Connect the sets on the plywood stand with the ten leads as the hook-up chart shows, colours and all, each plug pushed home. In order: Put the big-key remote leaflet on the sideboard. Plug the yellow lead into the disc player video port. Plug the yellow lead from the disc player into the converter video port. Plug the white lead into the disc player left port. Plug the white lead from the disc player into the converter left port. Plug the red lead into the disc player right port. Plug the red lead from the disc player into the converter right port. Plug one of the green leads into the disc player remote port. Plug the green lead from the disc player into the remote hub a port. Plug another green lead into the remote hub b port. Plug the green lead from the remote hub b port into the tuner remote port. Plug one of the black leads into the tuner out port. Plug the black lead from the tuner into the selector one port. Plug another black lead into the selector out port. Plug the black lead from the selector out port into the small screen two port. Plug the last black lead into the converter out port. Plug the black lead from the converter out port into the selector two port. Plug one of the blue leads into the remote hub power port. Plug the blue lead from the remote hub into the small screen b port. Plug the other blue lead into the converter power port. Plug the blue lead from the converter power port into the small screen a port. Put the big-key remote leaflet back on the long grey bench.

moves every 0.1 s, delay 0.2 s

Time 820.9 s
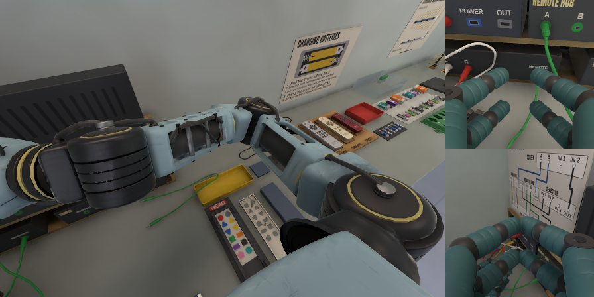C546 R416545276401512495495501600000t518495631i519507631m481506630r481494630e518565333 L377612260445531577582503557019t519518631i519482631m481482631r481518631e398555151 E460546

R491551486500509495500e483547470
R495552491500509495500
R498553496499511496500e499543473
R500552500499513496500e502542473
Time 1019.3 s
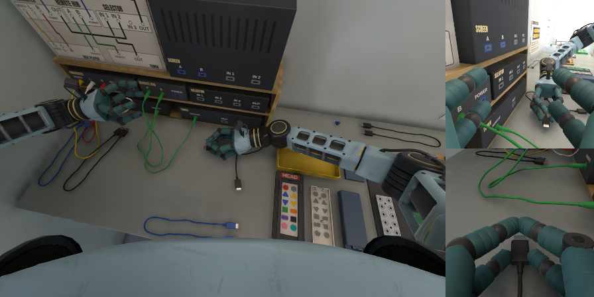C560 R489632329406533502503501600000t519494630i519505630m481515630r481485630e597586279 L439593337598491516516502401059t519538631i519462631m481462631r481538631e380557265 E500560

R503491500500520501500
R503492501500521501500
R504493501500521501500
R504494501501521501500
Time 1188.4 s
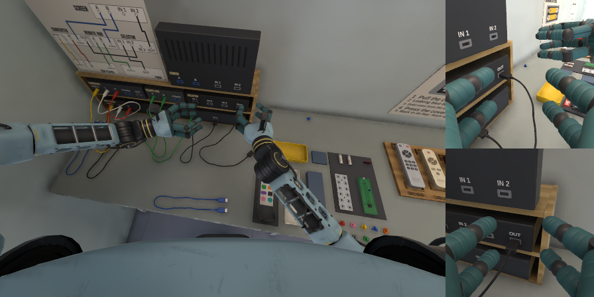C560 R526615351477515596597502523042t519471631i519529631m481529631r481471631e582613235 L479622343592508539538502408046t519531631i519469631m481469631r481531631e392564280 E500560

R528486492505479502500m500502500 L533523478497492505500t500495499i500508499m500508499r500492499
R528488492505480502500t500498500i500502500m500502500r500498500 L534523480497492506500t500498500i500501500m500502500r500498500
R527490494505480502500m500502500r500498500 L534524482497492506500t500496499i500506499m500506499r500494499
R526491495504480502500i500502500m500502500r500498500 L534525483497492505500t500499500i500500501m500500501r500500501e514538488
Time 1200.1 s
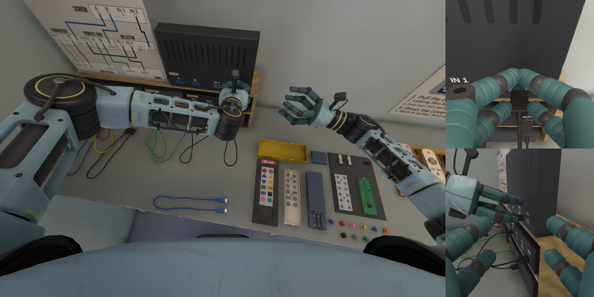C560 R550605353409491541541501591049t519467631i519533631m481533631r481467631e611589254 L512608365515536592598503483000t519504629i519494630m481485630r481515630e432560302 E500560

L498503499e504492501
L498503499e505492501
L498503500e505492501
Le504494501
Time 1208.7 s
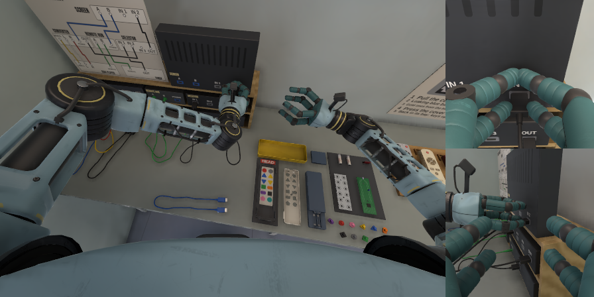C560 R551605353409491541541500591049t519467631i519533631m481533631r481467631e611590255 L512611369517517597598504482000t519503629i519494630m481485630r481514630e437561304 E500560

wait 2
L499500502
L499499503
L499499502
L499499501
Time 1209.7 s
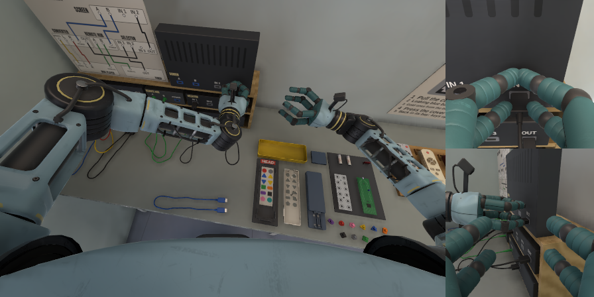C560 R550605353409491541541501591049t519467631i519533631m481533631r481467631e611590254 L512611368517517597598504482000t519503629i519494630m481485630r481514630e437561303 E500560

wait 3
L498500498
L498500497
L498500496
hold
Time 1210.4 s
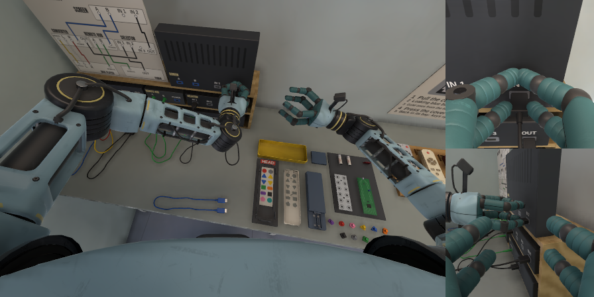C560 R550605353409491541541501591049t519467631i519533631m481533631r481467631e611589254 L512611368517516597598503482000t519503629i519494630m481485630r481514630e437561303 E500560

L498499497
hold
hold
Lt500481488i500530478m500533480r500467480
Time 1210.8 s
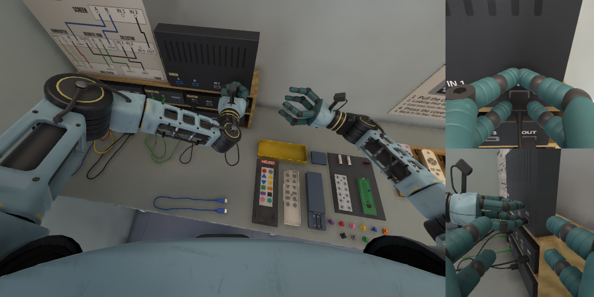C560 R550605353409491541541501591049t519467631i519533631m481533631r481467631e611589253 L512611367517516597598503482000t519503629i519494630m481485630r481514630e436561302 E500560

Lt500495496i500514491m500519491r500481491
Lt500512501i500493499m500500499r500500499
Lt500517502i500484501m500493501r500507501
Lt500515502m500493501r500507501
Lm500493501r500506500
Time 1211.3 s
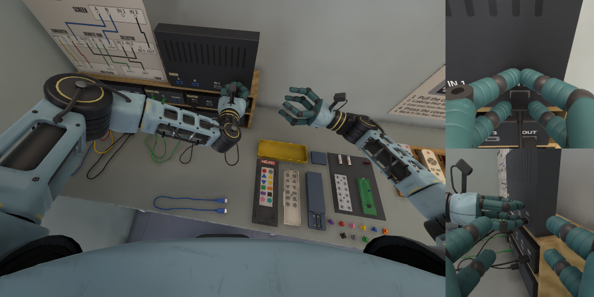C560 R550605353409491541541501591049t519467631i519533631m481533631r481467631e611589253 L512611367517516597598503482001t519509629i519493629m481484630r481517631e436561302 E500560

Lm500497500r500503500
Lr500501500
Lm500501500r500499500
hold
hold
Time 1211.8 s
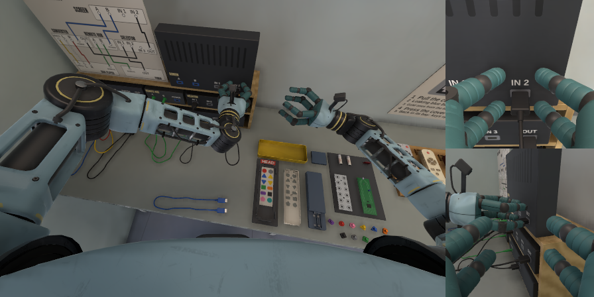C560 R550605353409491541541501591049t519467631i519533631m481533631r481467631e611589254 L512611367517516597598503482027t519522631i519479631m481478631r481522631e436561302 E500560

hold
R498499496 L497497489
R498498492 L495494479
R497496486 L488487466501501499500
R496493481500501500500 L480481458501502499500
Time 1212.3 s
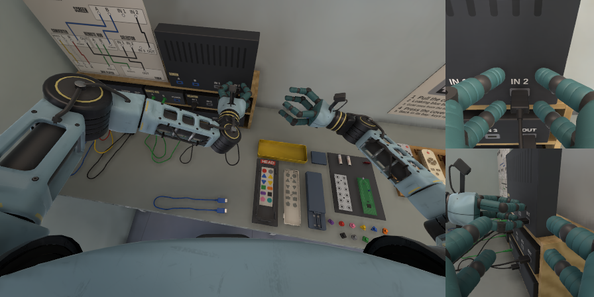C560 R550605352409491541541501591049t519467631i519533631m481533631r481467631e611589253 L511610365517516597598503482027t519522631i519479631m481478631r481522631e435561302 E500560

R496488478500502499500 L467474455501503499500
R496483477 L457471459502504499500
R495481477500501499500 L450476469502504499500
R494481478500501499500 L448484479501504499500t500499500i500501500m500501500r500498500
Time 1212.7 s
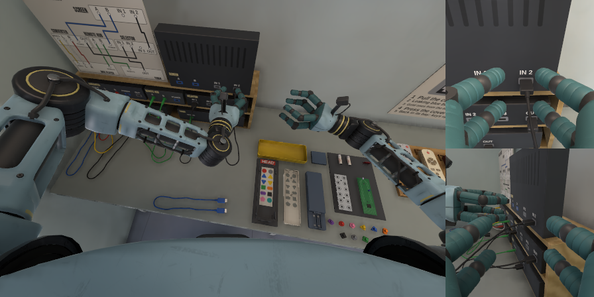C560 R550603347410492543543501590049t519467631i519533631m481533631r481467631e613587249 L505605353520515597598503480027t519522631i519479631m481478631r481522631e428558302 E500560

R491483479500501499500 L446494488500504500500r500499500
R486484480500501499500 L444501493500504500500r500499500
R481485481499501499500 L440505497500505500500
R476485481499501499500 L437507500499505500500t500499500i500501500m500501500r500499500e440497454
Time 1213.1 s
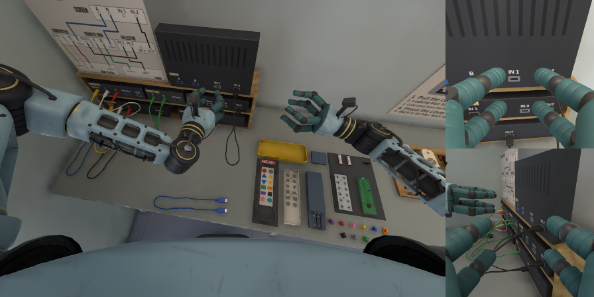C560 R548597340411493544544500590049t519467631i519533631m481533631r481467631e619581242 L487600346525515596597502474025t519521631i519479631m481479631r481521631e407550295 E500560

R473486483 L435509502499504500500i500500501m500500501r500500501e438507443
R470488485500502499500 L435512503499504500500i500501500m500501500r500499500e442516435
R468490489 L434515505499505500500i500500501m500500499r500500499e451518432
R467493492500502499500e499504507 L435516506499505501500i500500499m500500499r500500499e462514436
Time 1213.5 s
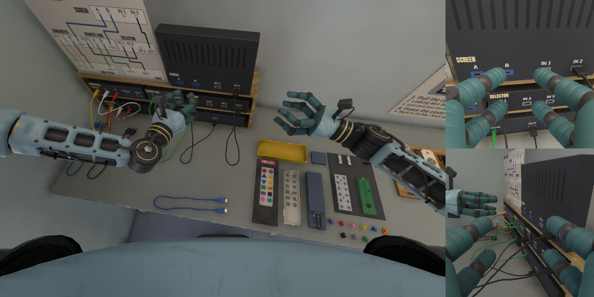C560 R541593335411494545546501589049t519467631i519533631m481533631r481467631e621578240 L470603347530515594595502470024t519520631i519480631m481480631r481520631e392550284 E500560

R466494498e497504514 L435517507499505501500i500499500e472509444
R465496501499502499500e496505520 L436519508499505501500i500500499m500500501
R461497506e492508526 L435520508498504501500i500500501
R456499508499502499500e489511532 L434521507497504502500i500500501
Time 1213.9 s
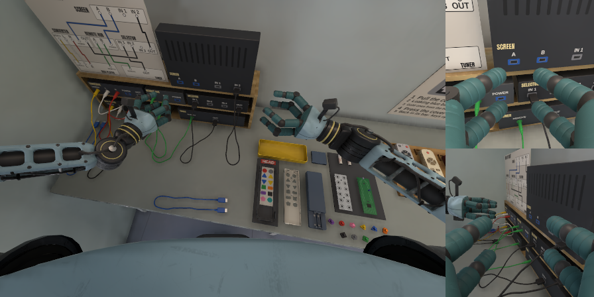C560 R531591334412495548548500588049t519467631i519533631m481533631r481467631e621579241 L450607349535516592593502464024t519520631i519480631m481480630r481520631e379555264 E500560

R450500510 L433522506497504502500i500500501r500500501
R445501511499502498500 L433524506497504502500i500500499
R441502512 L434526507497504502500i500500499
R437503513499502498500 L436528508496504502500
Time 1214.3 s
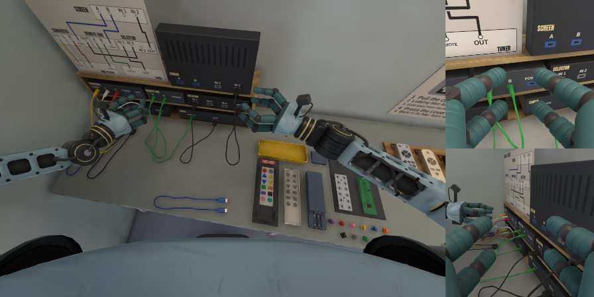C560 R516590337413496549549501587049t519467631i519533631m481533631r481467631e617582250 L429614352539518590592502460024t519520631i519480632m481480631r481520631e375555253 E500560

R435503514 L442528508496505502500
R435504515499502498500 L449527508496505502500
R437504516 L457524506497504502500e507510517
R440505516499501498500 L463521505497503502500
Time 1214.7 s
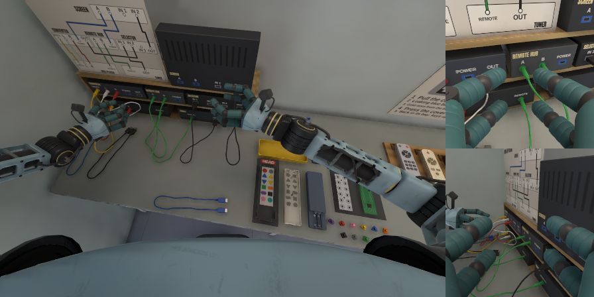C560 R497591342414497551551501586049t519467631i519533631m481533631r481467631e607589264 L409623354543522587589502455024t519520631i519480631m481480632r481520631e375555253 E500560

R443507518499501498500 L469518504497502501500
R446509520499501498500 L474515505
R449512526499501498500 L478514505498501501500
R451514532499501498500 L481513505
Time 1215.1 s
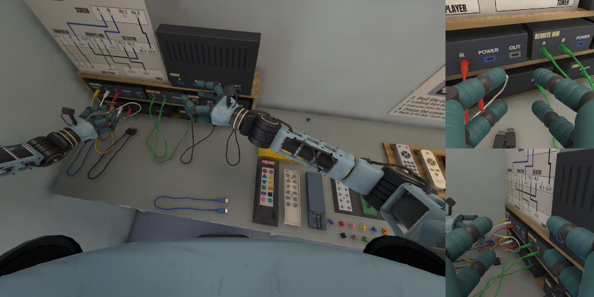C560 R477594347415499552552501585049t519467631i519533631m481533631r481467631e592595275 L397631356546525585587502451024t519520631i519480631m481480632r481520631e378559258 E500560

R452516538499501498500 L484512505
R454517540499501498500 L488511505499500501500
R461516536 L493509504
R470513528 L497507503499500501500
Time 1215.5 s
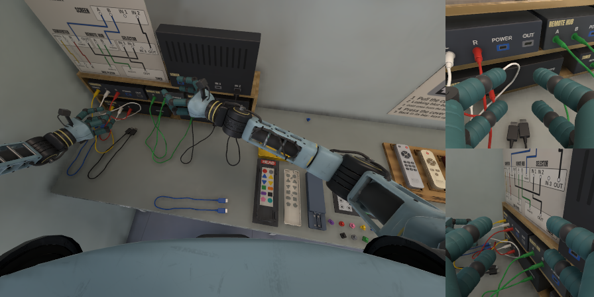C560 R459600360415501553553501585049t519467631i519533631m481533631r481467631e569596284 L390636358547527584587502451024t519520631i519480631m481480632r481520631e381563264 E500560

R482508517 L500504501499500501500
R491504508
R498501503500501499500
hold
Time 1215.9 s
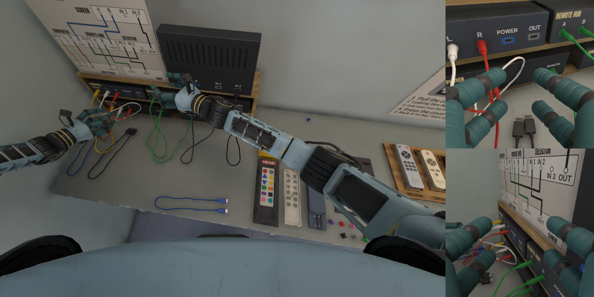C560 R452603367415502553553501585049t519467631i519533631m481533631r481467631e559594287 L389638359547528584587502450024t519520631i519480631m481480632r481520631e383565266 E500560

hold
hold
hold
hold
R502499498 L502498498
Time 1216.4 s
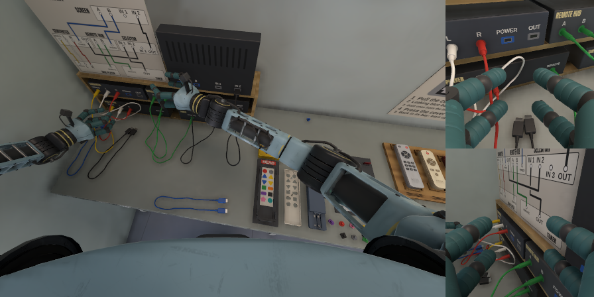C560 R451603368416503554554500584049t519467631i519533631m481533631r481467631e557593287 L389638359547529583587502450024t519520631i519480631m481480632r481520631e383565266 E500560

R503499498
L503498498
hold
hold
hold
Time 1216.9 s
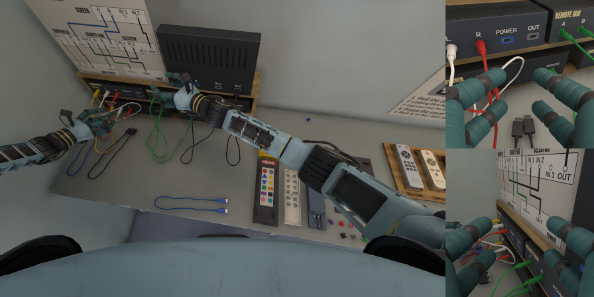C560 R452603368416503554554500584049t519467631i519533631m481533631r481467631e558594287 L389638359547529584587502450024t519520631i519480631m481480632r481520631e382565266 E500560

hold
R501503499e499505501 L501502499e500507499
R501511499e499512501 L501510499e500514499
R501520499e499521501 L501520499e501523500
R501528499e498527499 L501528499e502530503
R501533499e497530498 L501532499e504534504
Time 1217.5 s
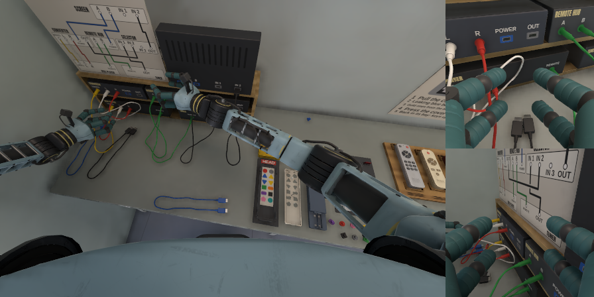C560 R452603368416503554554500584049t519467631i519533631m481533631r481467631e558594287 L389638359547529584587502450024t519520631i519480631m481480632r481520631e382565265 E500560

R501532499e497530499 L501531499e503533503
R501530498e498530499 L501530498e502532502
R501528498e499529500 L501528498e501530501
R501523498e501527502 L501524498e499527499
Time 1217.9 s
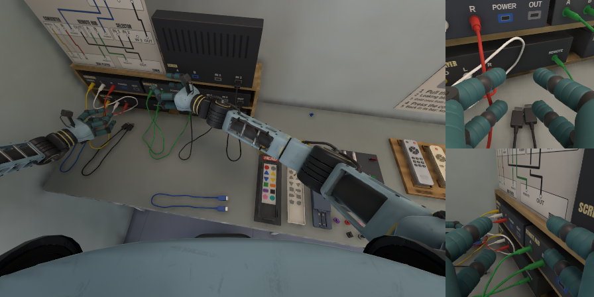C560 R452605368416503554554500584049t519467631i519533631m481533631r481467631e557594287 L389639359547529583587502450024t519520631i519480631m481480632r481520631e383566266 E500560

R502515499e501519503 L501515499e498519499
hold
hold
hold
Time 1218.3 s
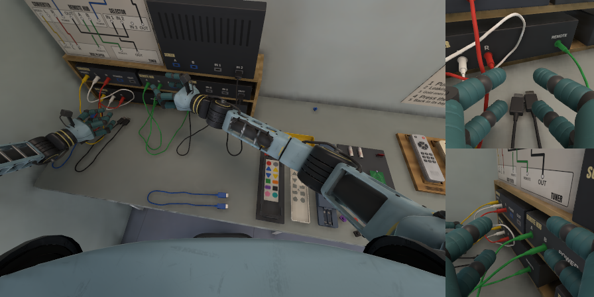C560 R452603367416503554554500584049t519467631i519533631m481533631r481467631e558594287 L389638359547529584587502450024t519520631i519480631m481480632r481520631e382565265 E500560

R501500498
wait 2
L501500499
L500501499500501501500
L499503500499502501500
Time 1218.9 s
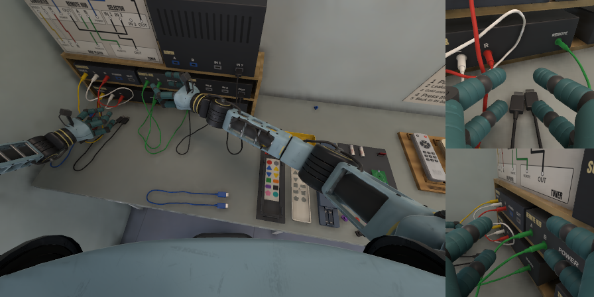C560 R452603367416503554554500584049t519467631i519533631m481533631r481467631e558593288 L389638359547529583587502450024t519520631i519480631m481480632r481520631e382565265 E500560

L498504501499502501500
L498505501499503501500
L498505501
L498505501499503501500
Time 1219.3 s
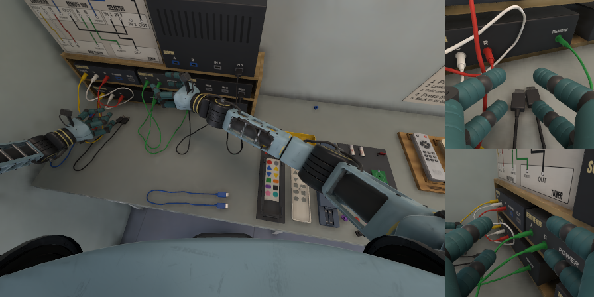C560 R452603367416503554554500584049t519467631i519533631m481533631r481467631e558593288 L388639359549530582586502448024t519520631i519480631m481480632r481520631e384566267 E500560

L498505502499503501500
L499506502499503501500
L500506502499502501500
L501507501499502501500
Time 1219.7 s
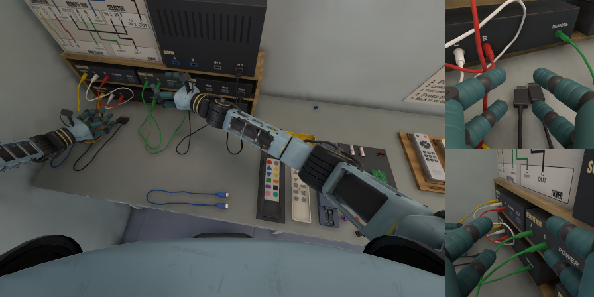C560 R452603367416503554554500584049t519467631i519533631m481533631r481467631e558593288 L388641360551531580584502446024t519520631i519480631m481480632r481520631e385568269 E500560

L501506501499502501500
L501506501499502501500
L502507501
L502506501
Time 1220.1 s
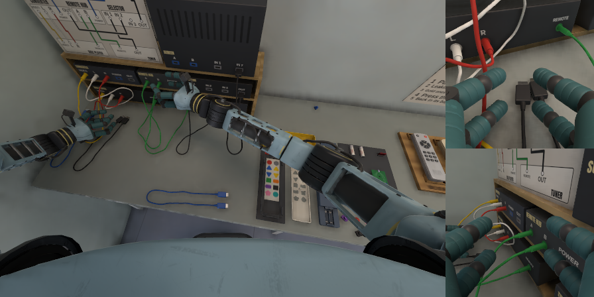C560 R452603367416503554554500584049t519467631i519533631m481533631r481467631e558593288 L387643361553532578582502443024t519520631i519480631m481480632r481520631e388571272 E500560

L502506501
L503505501
L505505501
L507503501
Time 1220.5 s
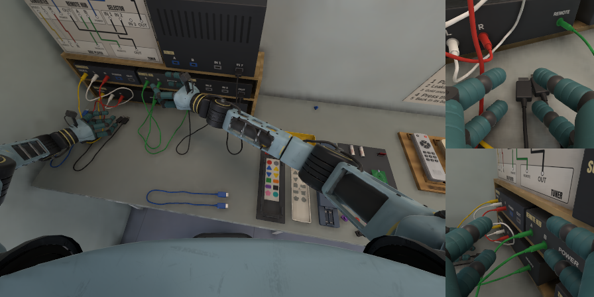C560 R452603367416503554554500584049t519467631i519533631m481533631r481467631e558593288 L387646362554533578582503443024t519520631i519480631m481480632r481520631e392576274 E500560

L508501502
L508500502m500500499
L508499502
L507499503
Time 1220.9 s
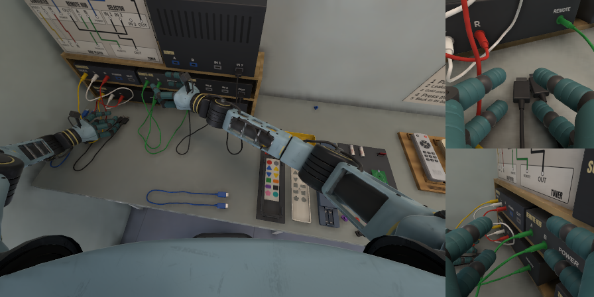C560 R452603367416503554554500584049t519467631i519533631m481533631r481467631e558593288 L389647362553533578582502443024t519520631i519480631m481480632r481520631e393577274 E500560

L507498503
L507498504
L506499504
L505499504
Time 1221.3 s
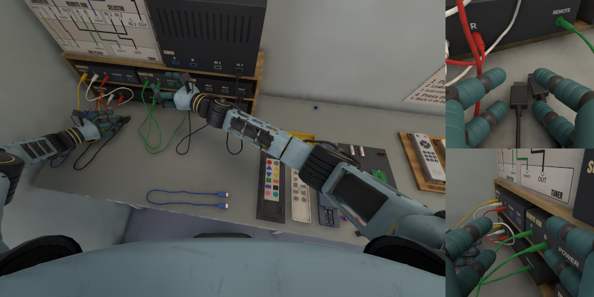C560 R452603367416503554554500584049t519467631i519533631m481533631r481467631e558593288 L391647364553533578582503443024t519520631i519480631m481480631r481520631e393577275 E500560

L504499502
hold
hold
L502498499
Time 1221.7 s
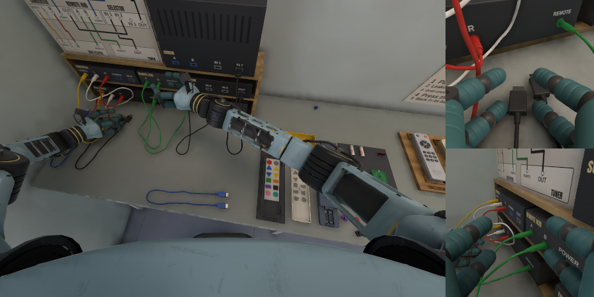C560 R452603367416503554554500584049t519467631i519533631m481533631r481467631e558593288 L392647365553533578582503443024t519520631i519480631m481480631r481520631e395577276 E500560

Lr500499499
hold
L502498500
L501498500
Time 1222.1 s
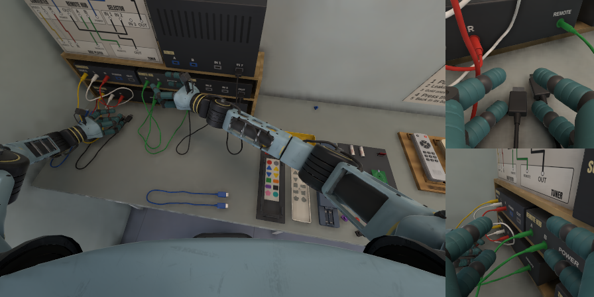C560 R452603367416503554554500584049t519467631i519533631m481533631r481467631e558593288 L392647365553533578582502443024t519520631i519480631m481480631r481520631e395577276 E500560

L501498500r500501500
hold
L502498499501500500500
hold
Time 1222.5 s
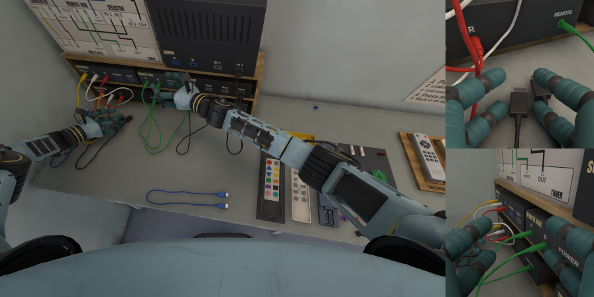C560 R452603367416503554554500584049t519467631i519533631m481533631r481467631e558593288 L392647366553533578582503443024t519520631i519480631m481480631r481520631e395578276 E500560

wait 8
L501498498
L500499498
L500500498
Lt500495500i500504500m500504500r500496500
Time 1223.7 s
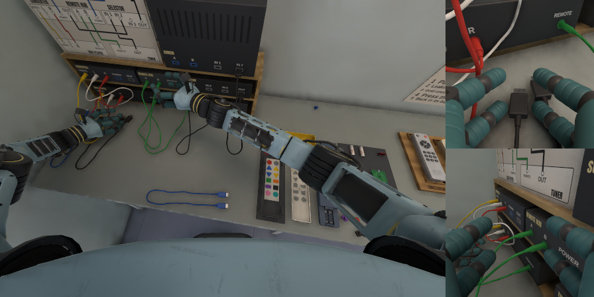C560 R452603367416503554554500584049t519467631i519533631m481533631r481467631e558593288 L392647366553532578582503443024t519520631i519480631m481480631r481520631e395578276 E500560

L501500498
Lt500495500i500504500
Lt500495500i500504500m500504500r500496500
Lt500495500i500504500m500504500r500495500
